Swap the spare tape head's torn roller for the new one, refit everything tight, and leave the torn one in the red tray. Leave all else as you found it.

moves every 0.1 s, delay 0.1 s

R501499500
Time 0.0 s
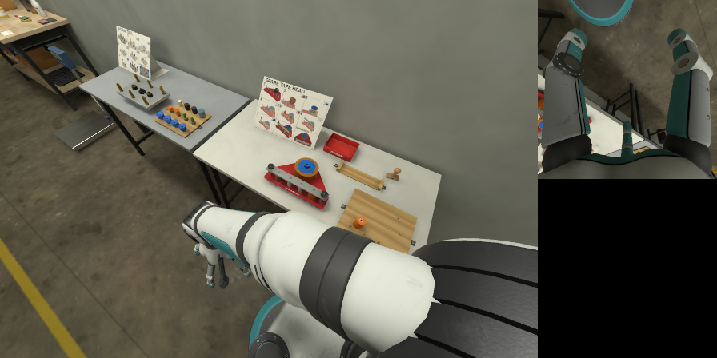C556 R471662286500600500421500562158t500410647i585472647m553573647r447573647l415472647e535534240 E539556

E491501
E468503
E435506
E402510
E378512
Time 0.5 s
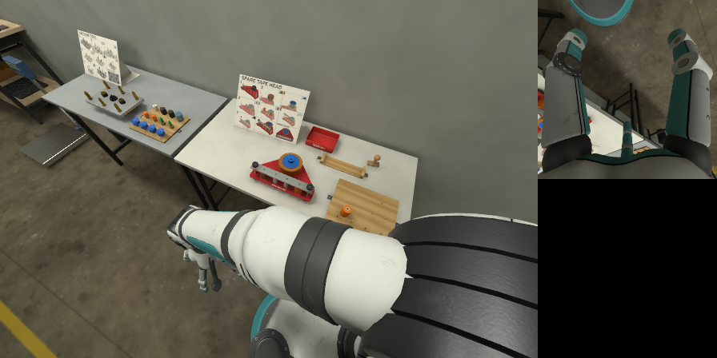C557 R462662280500600500412500548158t500410647i585472647m553573647r447573647l415472647e533534245 E529557

E367513
E371513
E389511
E419508
hold
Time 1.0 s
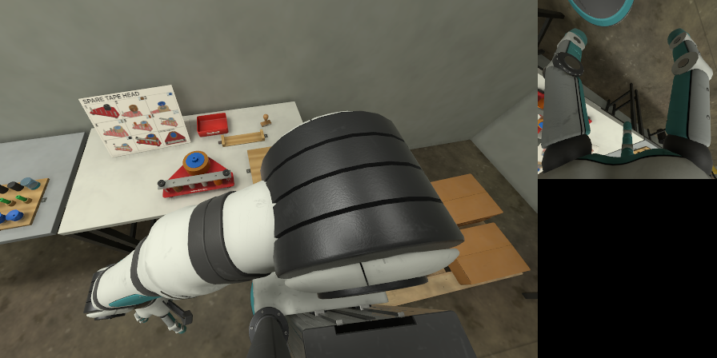C561 R439660241500600500402500480158t500410647i585472647m553573647r447573647l415472647e515532260 E489561

hold
hold
hold
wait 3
B501501500
B505507502
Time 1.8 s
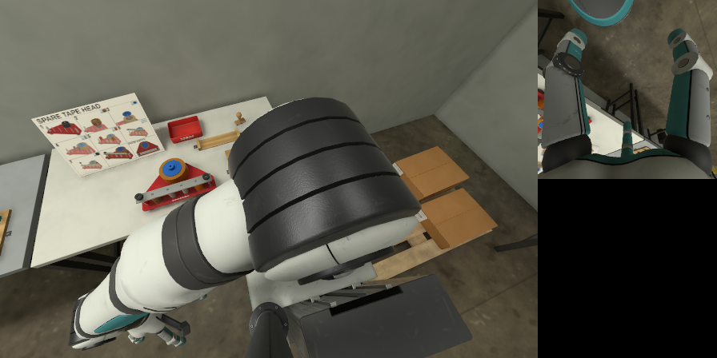C561 R438660237500600500404500473158t500410647i585472647m553573647r447573647l415472647e512532261 E485561

B512517504
B520527507
B526536509
B530543510
B534548511
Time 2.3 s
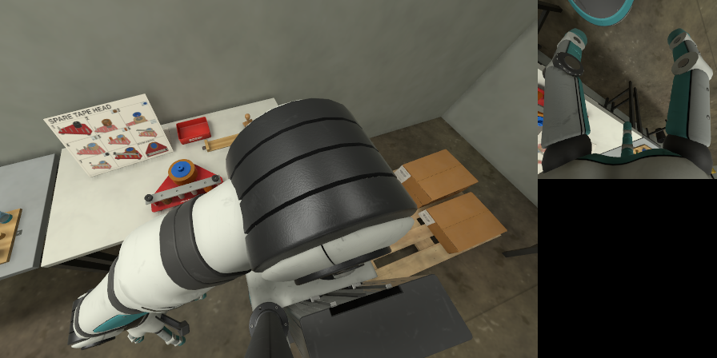C561 R437660237500600500404500473158t500410647i585472647m553573647r447573647l415472647e508532262 E485561

B536551512
R502499501 B537553513
B536552513
B534548512
B531543510
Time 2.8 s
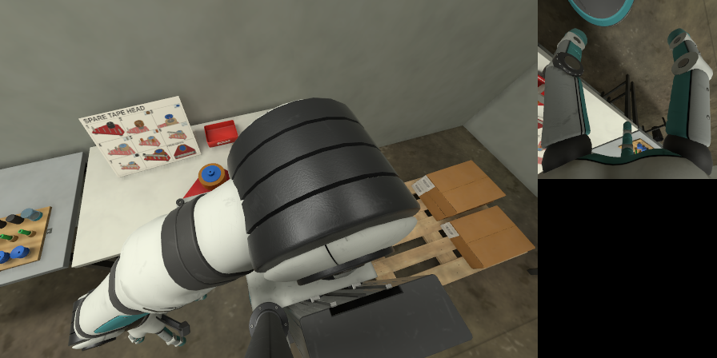C561 R438660237500600500404500473158t500410647i585472647m553573647r447573647l415472647e513532261 E485561

B527537509
B521529507
B514519505
B506509502
hold
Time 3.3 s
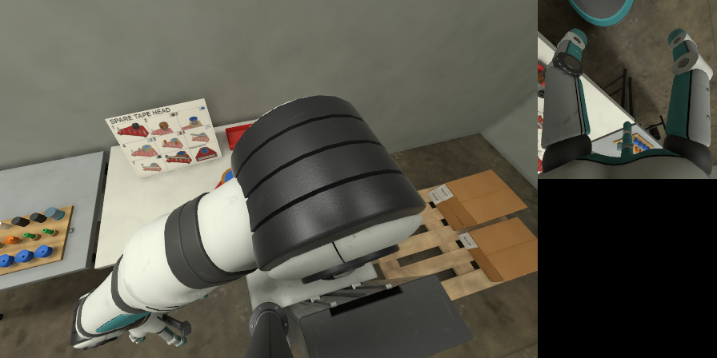C561 R439660237500600500404500473158t500410647i585472647m553573647r447573647l415472647e515532261 E485561

hold
hold
hold
hold
hold
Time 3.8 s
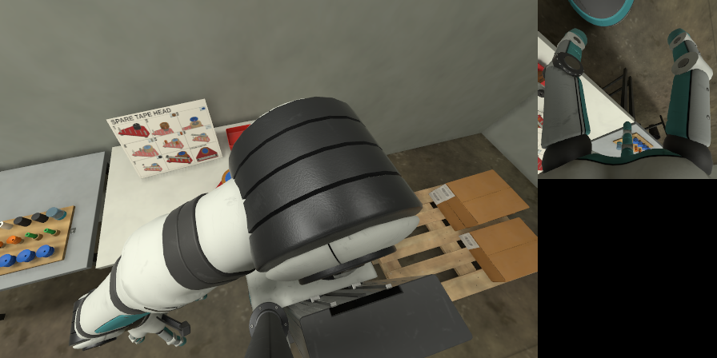C561 R438660237500600500404500473158t500410647i585472647m553573647r447573647l415472647e512532261 E485561

hold
hold
Ri503499499l497499499
Ri511497495l489497495
Ri514496493l486496493
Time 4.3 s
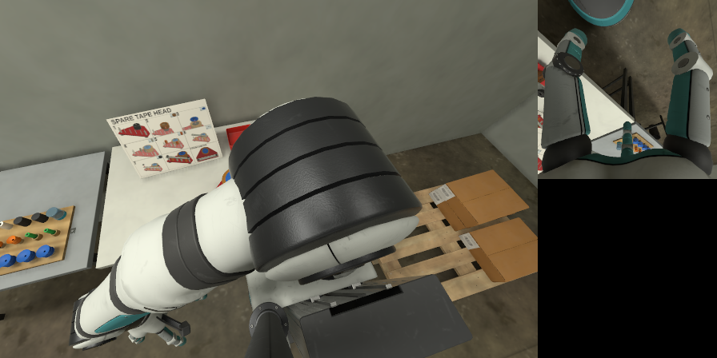C561 R438660237500600500404500473158t500410647i586472647m553573647r447573647l414472647e513532261 E485561

Ri521493486l479493486
Ri517494488l483494488
hold
Ri507498494l493498494
hold
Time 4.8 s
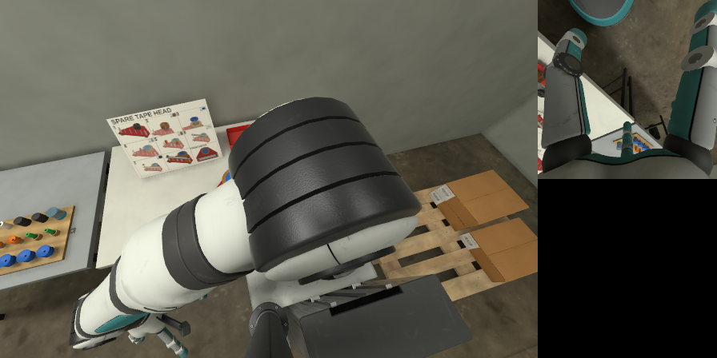C561 R438660237500600500404500473158t500410647i610464632m553573647r447573647l390464632e513532261 E485561

Rt500501500
R501501507500508500500t500504500m498497500r502497500
R501503516500518500500t500507500m496494500r504494500
R500506527500531500500t500510500m494492500r506492500
R500509536500544500500t500511500m494491500r506491500
R500511542500551500500t500509500m494491500r506491500
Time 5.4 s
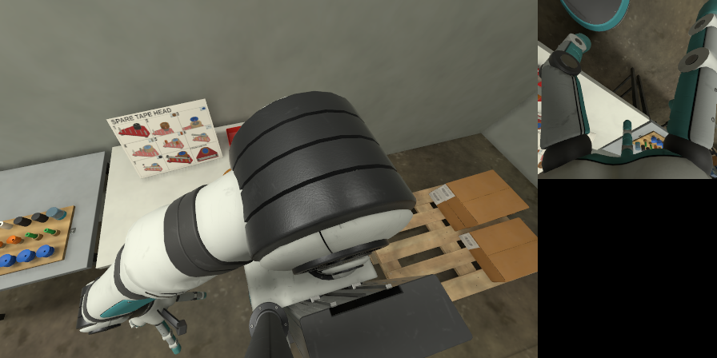C561 R438662243500600500400500500149t500417647i610464632m549567647r451567647l390464632e512532263 E485561

R500511545500554500500t500506500m494491500r506491500
R500511545501555500500t500505500m493491500r507491500
R501512545501555500500t500505500m493491500r507491500
R501512545501554501500t500506500m493491500r507491500
R501511545501554501500t500507500m493491500r507491500
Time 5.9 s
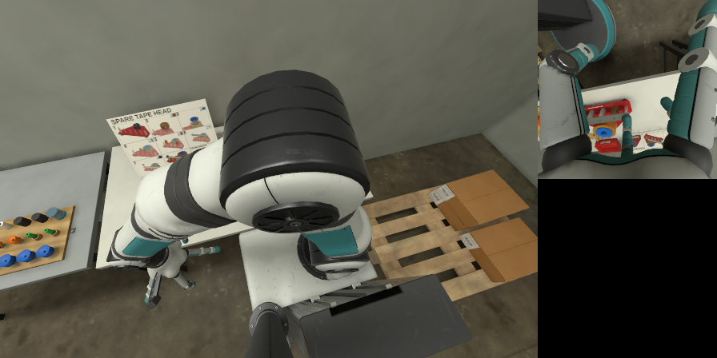C561 R437669269501600499456501590117t500430647i610464632m538552647r462552647l390464632e508533271 E485561

R500511544501555500500t500508500m493491500r507491500
R500511544500555500500t500509500m493491500r507491500
R500511544501554500500t500509500m493490500r507491500
R501511544501554500500t500508500m493490500r507490500
R500511544501555500500t500508500m497495500r503495500
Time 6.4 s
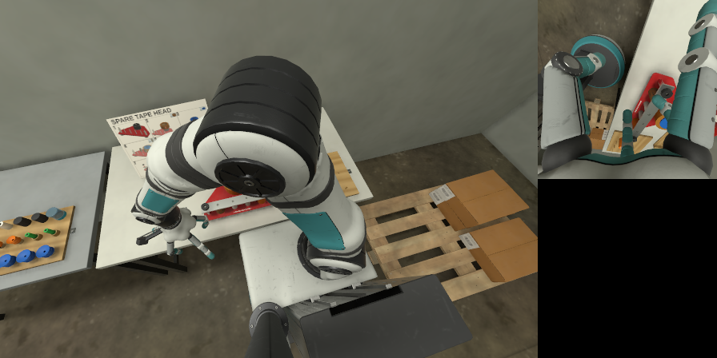C561 R437675291500600499546501589090t500441647i610464632m529541647r471541647l390464632e503536278 E485561

R501511544501555500500t500509500m497495500r503495500
R501511543501553500500t500511500r502497500
R500511541501551500500t500511500
R500508534501542500500t500507498i502499498m495494498r505493498l498499498
R501506524501531500500t500501500m499499500r501499500
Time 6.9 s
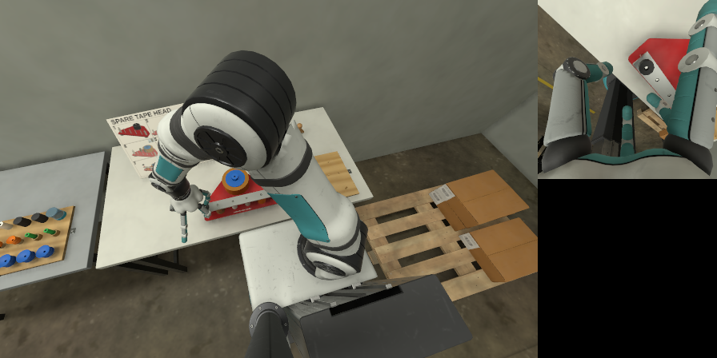C561 R436682314500600499600500507068t500455647i610464632m524533647r476533647l390464632e497541289 E485561

R501503513501518500500t500502500i503499497l497499497
hold
hold
hold
hold
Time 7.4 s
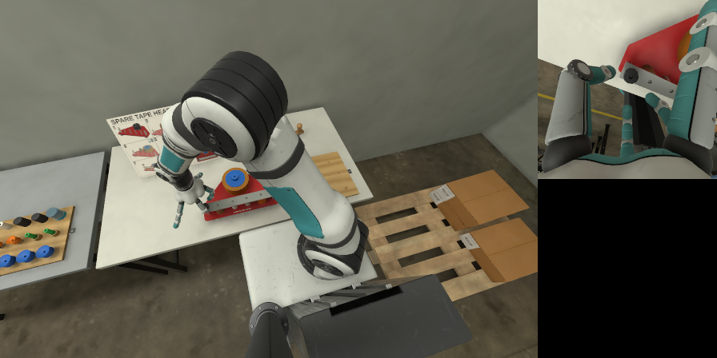C561 R436684321500600500597500477063t500460647i611464631m523532647r477532647l389464631e495543293 E485561

hold
hold
R502498499
hold
R502498499
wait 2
R504511501t500501500i502499498m499499500r501499500l498499498
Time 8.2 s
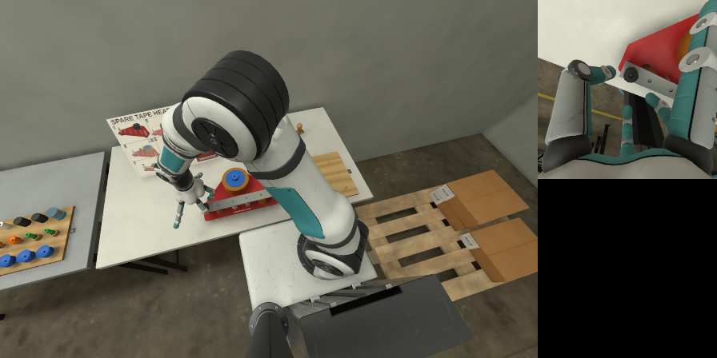C561 R436683321500600500597500477063t500460647i611464631m523532647r477532647l389464631e496543293 E485561

R506522502t500504500m497496500r503496500
R506528502t500505500m497495500r503495500
R504527501t500505500m497495500r503495500
R503521500t500505500m496495500r503495500
R502512500t500505500m496495500r504495500
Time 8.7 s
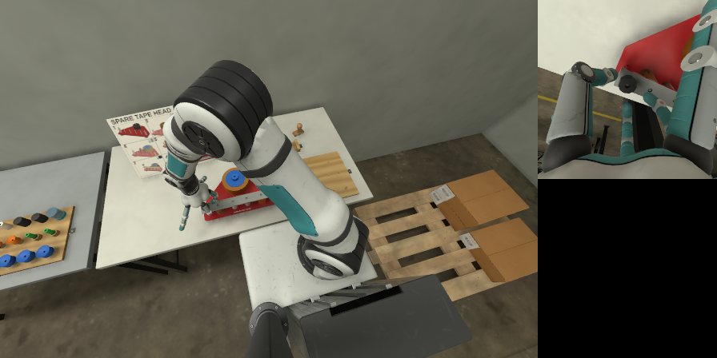C561 R438694322501600500597499477053t500465647i612463630m521528647r480528647l388463630e490548296 E485561

R502505500t500505500m496495500r504495500
Rt500505500m496495500r504495500
Rt500505500m496495500r504495500
Rt500505500m496495500r504495500
Rt500505500m496495499r504495499
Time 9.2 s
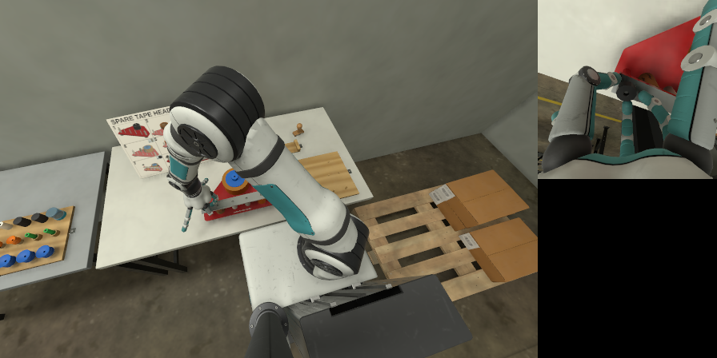C561 R438698322500600500597500477037t500472647i612463629m515521647r485521647l388463630e488550297 E485561

Rt500505500m496495499r504495499
Rt500503500m497495500r502497500
R501499499t500507497m496495497r504494497
Rt500522487i498501502m488484488r512483488l502501502
Rt500533475i495502505m482475478r519474478l505502505
Rt500536472i492503507m480473475r520472475l508503507
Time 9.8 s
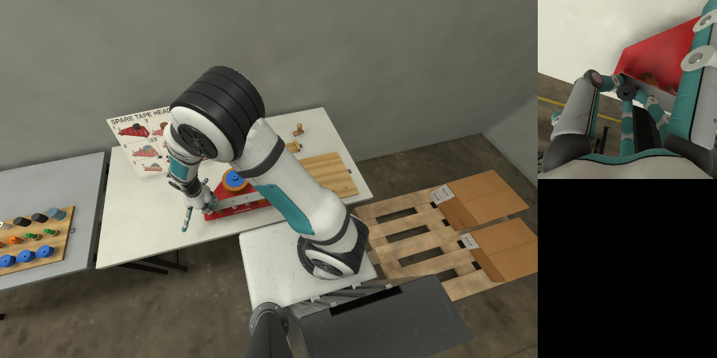C561 R438698322500600500597500477026t500477647i612463630m512516647r488517647l388463630e488550297 E485561

R501498499500496501500i492503506m480474476l508502506
R501498499500490501500t500534474i493502505l507502505
R501498499500479500500i494502505r519473476l506502505
R501498499500467500500i494502504l506502504
R501498499500457500500i494502504m483473477l506502504
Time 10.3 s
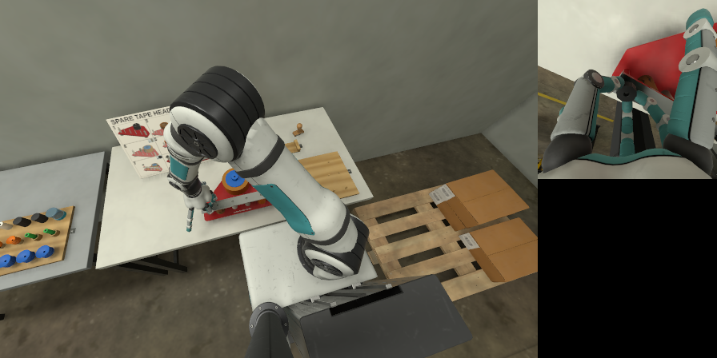C561 R438698322500600500600500501024t500479645i602467639m509516646r488516646l399467639e488550297 E485561

R501498499500451501500
R502498498500449501500t500533475i496501502m483472477l504501502
R502498498500449500500
R502498498500448500500i496501502l503501501
R502498498500448500500i496501502l503501501
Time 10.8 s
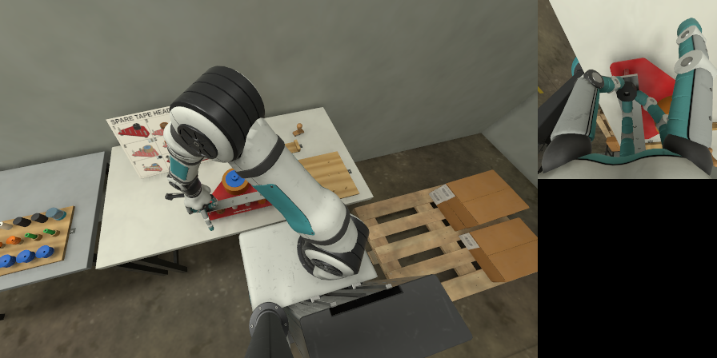C561 R438698322500600500568500574024t500479645i595469643m510516646r488516646l406469643e488550297 E485561

R502498498500448500500l503501502
R502498498500448500500i497501501l504501502
R503498498499448500500
R503498498499449500500
R503498498500449500500
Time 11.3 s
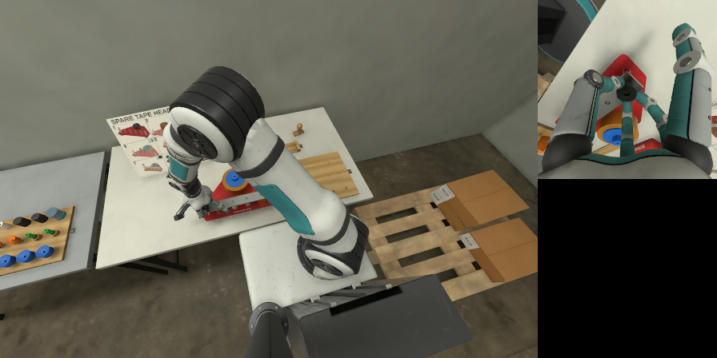C561 R438698322500600500476500597024t500479645i590471645m510516646r488516646l410470645e488550297 E485561

R503498498500448500500
R503498498500448499500
R503498499500448499500
R504498499500448500500i499500501m484472476r520473476
R504498499500449500500
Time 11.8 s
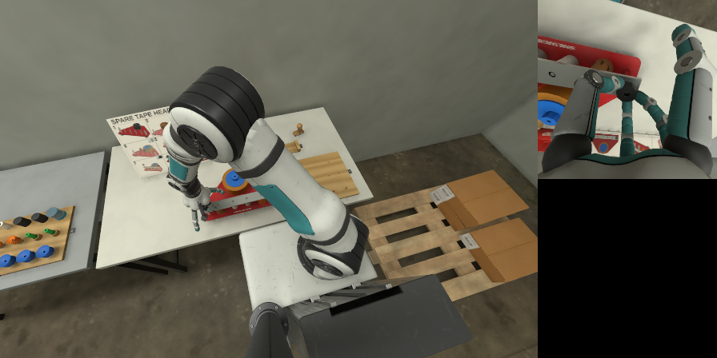C561 R438698322500600500406500535024t500479645i590471645m510516646r488516646l411471645e489550297 E485561

R503498499500449499500
R503498500500448499500
R503498500500448499500
R503498500500448500500
R503498500500448500500
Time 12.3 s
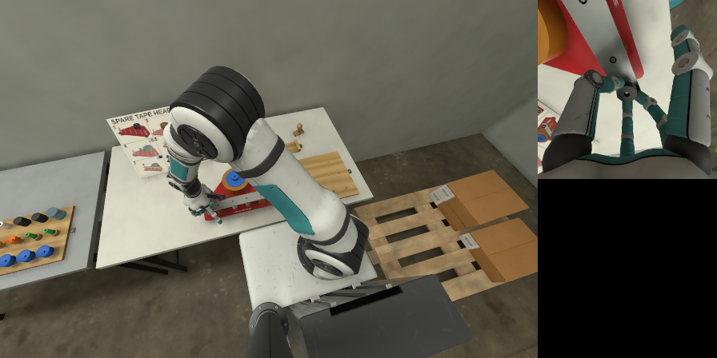C561 R438698322500600500418500443024t500479645i589471645m510516646r488516646l411471645e489550297 E485561

R503498500500449500500
R502498500500449500500
R502498500500448500500
R502498500501448500500
R502498500501448500500
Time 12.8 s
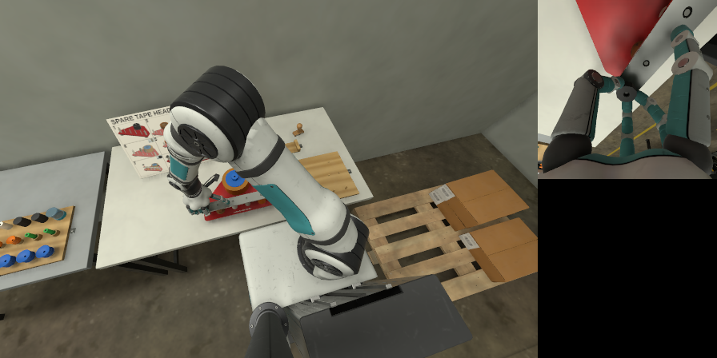C561 R438698322500600499502499400024t500479645i589471646m510516646r488516646l411471645e488550297 E485561

R502498500500449500500
R501498500500458500500
R501498500500471500500
R501498500500484500500t499533475m485472477r521474476
hold
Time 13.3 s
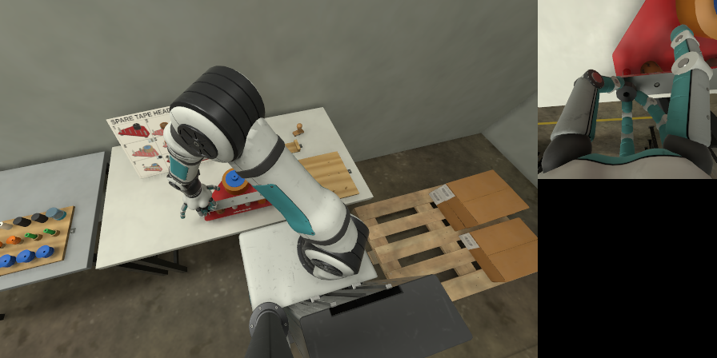C561 R438698322500600500574500433024t500479645i589471646m510516646r488516646l411471645e488550297 E485561

hold
Rt499530479m485474480r519476479
R501499500501501500500t500515492m493487492r509488492
R501499500501502500500t500499500m499500500r500499500
R501498499500503501500m500501500r499500500
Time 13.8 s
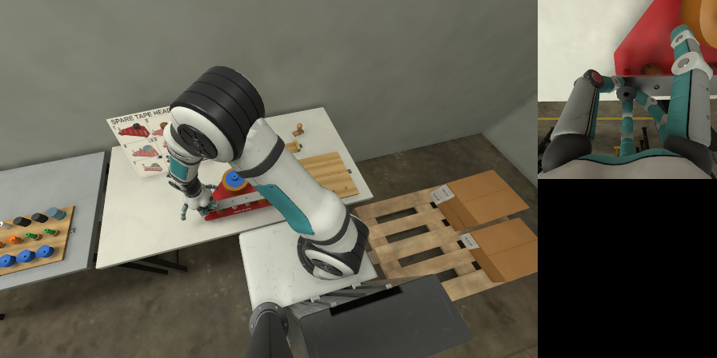C561 R438698322500600500577500436024t500479645i589471646m511516646r488516646l411471645e488550297 E485561

R501498500500504501500
R501499500500507500500t500500499m500500499r500500499
R501499499500517500500t500499499m501501499r500501499
R501499499500529500500t500494499i504499498m504505499r497505499l496499498
R501499499500541500500t500491501i513496492m507508500r494508500l487496492
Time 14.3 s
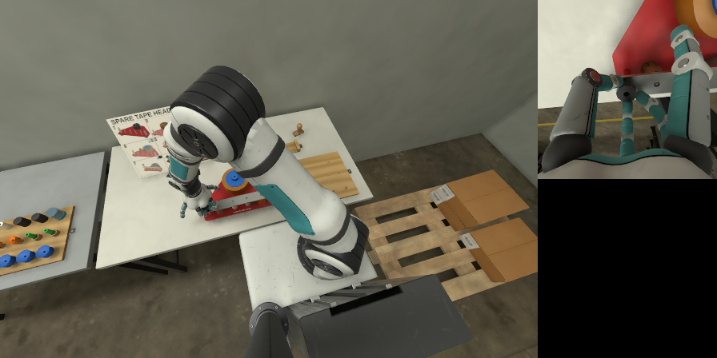C561 R438698322500600500566500425030t500476645i589471646m512518646r487519647l411471645e488550297 E485561

R502499500500548500500t500493501i517495490r495507500l484495491
R502499499500551500500t500497501i516495489m504504501r497504501l484495490
R501499499500552500500i512496491l488496491
R501499499500552500500i505498495l493498494
R501499500500552500500i507498494
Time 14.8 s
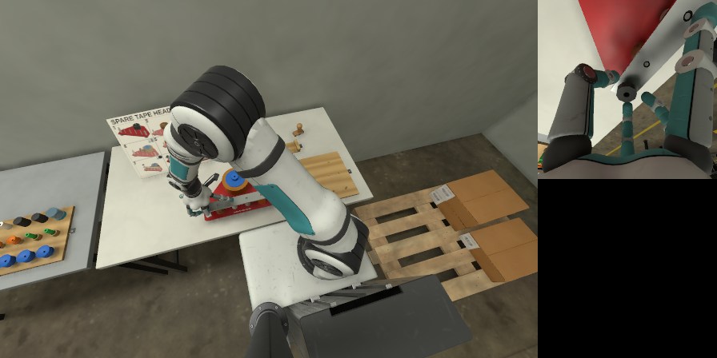C561 R438698322500600500475500403047t500468646i607465634m519526646r482526647l392465633e488550297 E485561

R501499500500552500500i504499496l496499496
R501499499500552500500
R502499499500552500500l496499496
R502499499500552500500l497499498
R501499500500552500500
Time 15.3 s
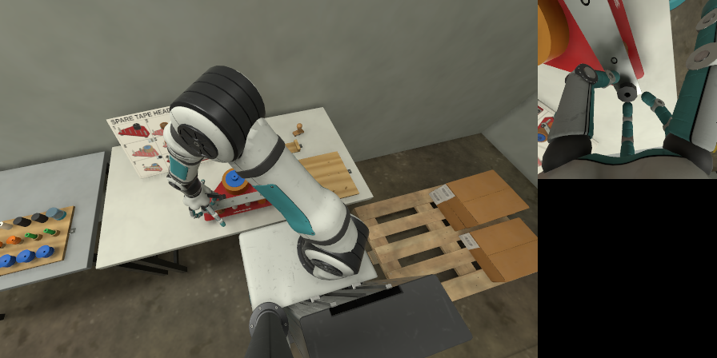C561 R438698322500600500409500458047t500468646i612464630m519526647r482526647l391464632e488550297 E485561

R501499499500552500500l497499497
R501499499500551500500
R501499499500551500500
R501499500500552500500
R502499500500552500500
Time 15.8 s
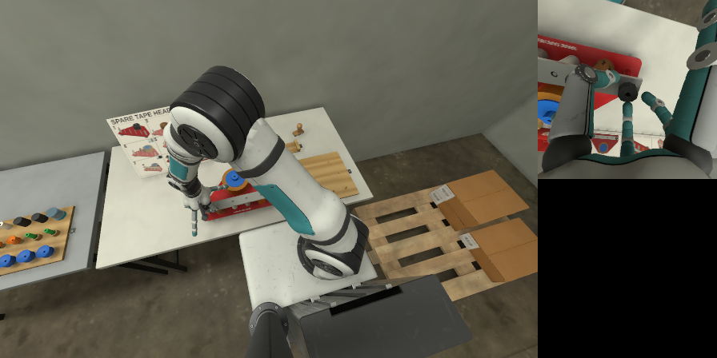C561 R438698322500600500415500552047t500468646i612464629m519526647r482526647l387463629e488550297 E485561

R502499499500552500500
R501499499500552500500
R501499499500552500500
R501499499500552500500
R502499499500552500500
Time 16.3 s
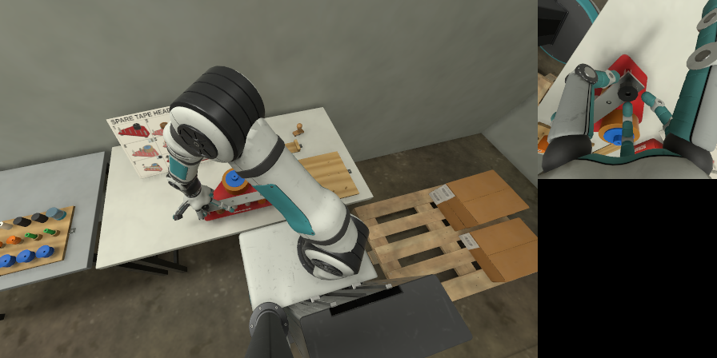C561 R438698322500600500496500600047t500468646i612464629m519526647r482526647l387463629e488550297 E485561

R502498500501552500500
R501498500501552500500
R501499499500551501500
R501499499500551501500
R501499499500552500500
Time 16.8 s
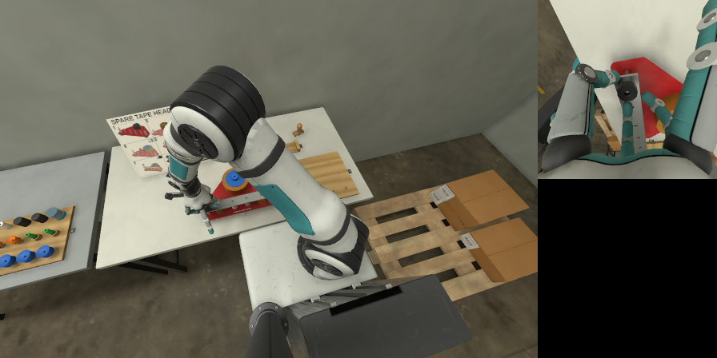C561 R438698322500600500581500559047t500468646i612464629m519526647r482526647l387463629e488550297 E485561

R501499499500552500500
R501499500500542500500
R501499500500529500500
R501499499500516500500
R502499499
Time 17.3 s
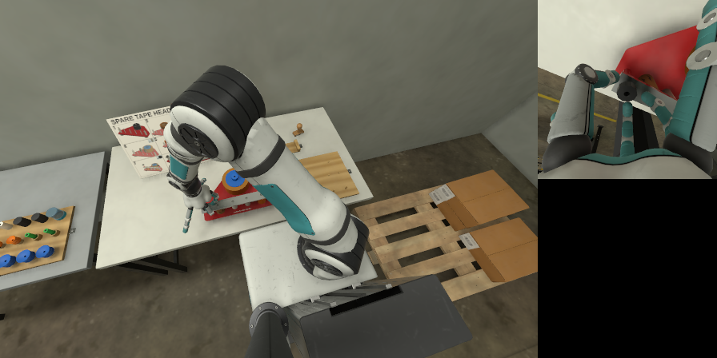C561 R438698322500600500598500480047t500468646i612464629m519526647r482526647l387463629e488550297 E485561

hold
hold
Rr501499500
R501499499501499500500t500503500m497497500r503496500
R501499499501498500500t500504500m497496500r503495500
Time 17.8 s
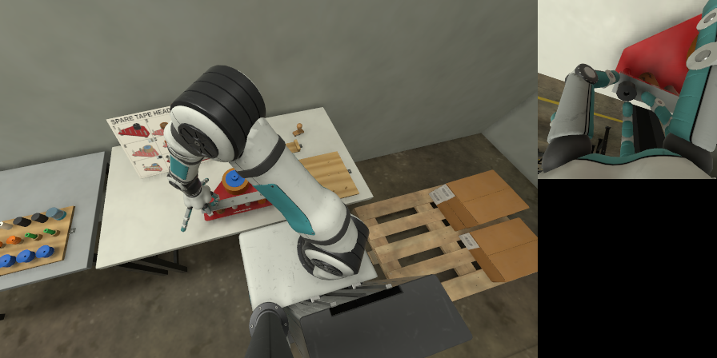C561 R438698322500600500597500476046t500469646i612464629m519525647r482525647l387463629e488550297 E485561

R501499499500498500500t500504500m497496500r503495499
R501499500500498500500t500504500m497496500r503495499
R501499500500498500500t500504500m497496500r503495500
R501499499500498500500t500504500m497496500
R501499499500497500500t500504500m497496500r503496500
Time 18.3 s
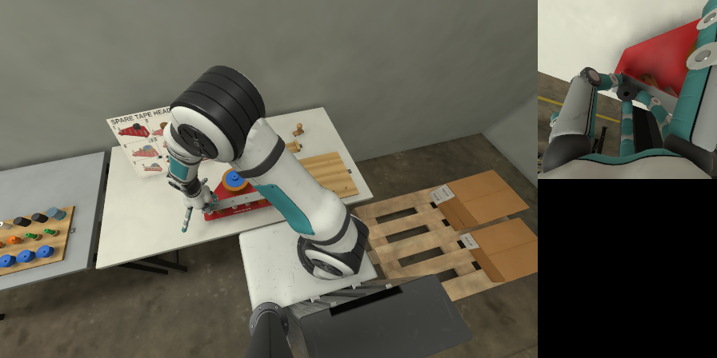C561 R438698322500600500598500480032t500475646i612464629m514520647r486519647l387463629e488550297 E485561

R501499499500493500500t500504501m497496500r501500500
R502499499500489500500t500500501m497496500
R502499500500480500500t500506497m496495497r505494497l501500501
R501499500500470500500t500520487i496501504m490485489r512483489l505501504
R501499499500460501500t500530479i494502505m486478483r516477483l506502505
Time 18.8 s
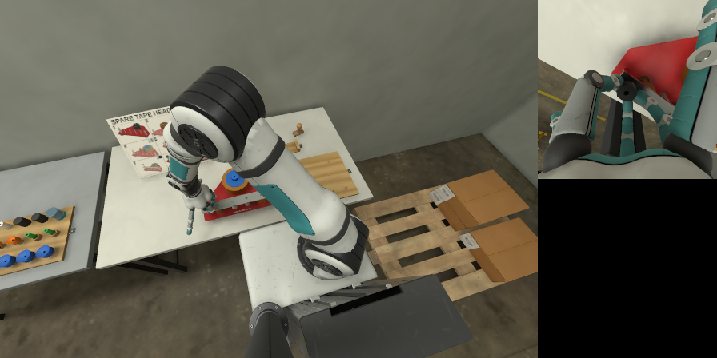C561 R438698322500600500600500505026t500477647i612464629m511517647r488517647l387463629e488550297 E485561

R501499499500453501500t500533476m485475480r518475480l506502505
R501498499500450500500t500534473i494502505m483473477r519473477l506502505
R501498499500449500500t500534474i494502505r518473477l506502505
R501498499500448500500i494502504l506502505
R502498499500448500500i494502504m483472477l506502504
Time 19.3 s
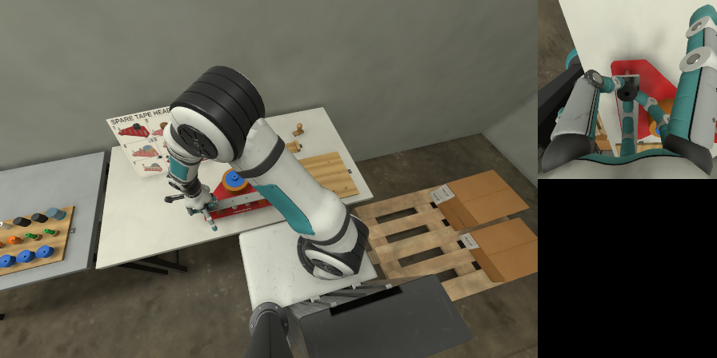C561 R438698322500600500550500587023t500479645i603467638m510516646r490516646l397466638e488550297 E485561

R502498499499449500500i494502504r517472477l506502504
R502498499499449500500i493502504l505502503
R502498498500449500500i493502504l506502503
R502498498500449500500
R502498498499449500500i495502503m484472477l505502502
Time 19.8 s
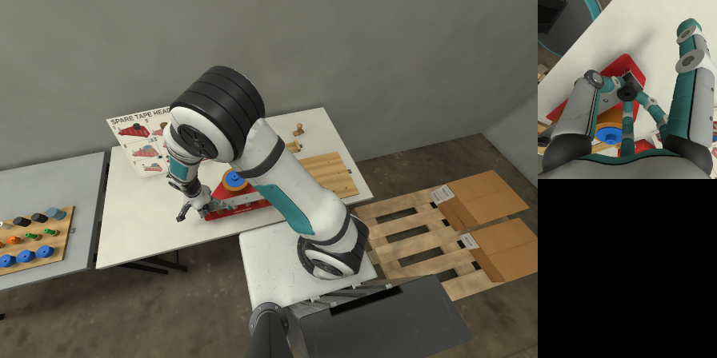C561 R438698322500600500457500590023t500479645i593469643m510516646r490516646l406469643e489550297 E485561

R503498498499448500500i496502502l505502502
R503498499500448500500
R503498499500449500500
R503498498500449499500
R503499499500449499500
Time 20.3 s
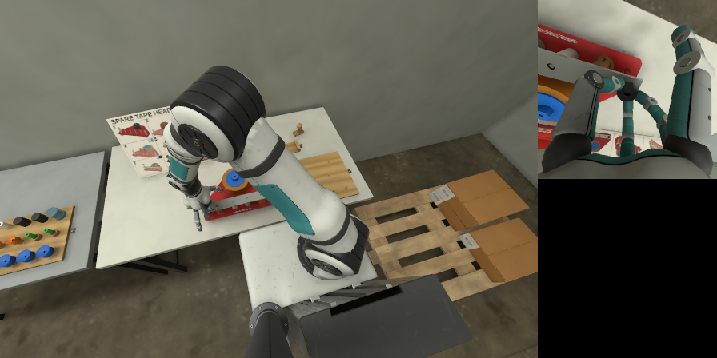C561 R438698322500600500403500525023t500479645i589471645m511516646r490516646l411471645e489550297 E485561

R503499499500449500500
R503498499500449500500
R503498499500448499500
R503499499500448499500
R503499500500449500500m485471478r517471477
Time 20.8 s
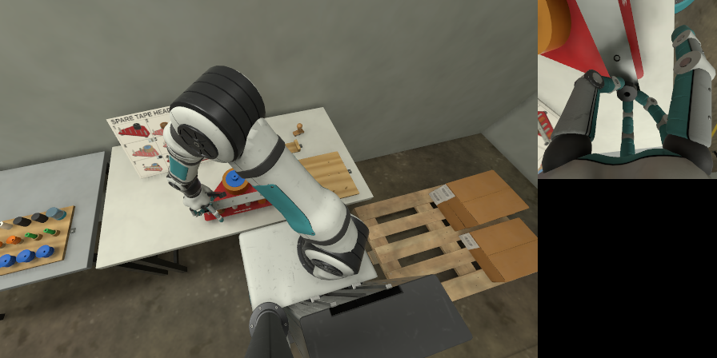C561 R438698322500600500425500434023t500479645i589471645m510516646r490516646l411471645e489550297 E485561

R503498500500449500500
R503499500500449499500
R503499500500449500500
R502499500500448500500
R502499500501448500500
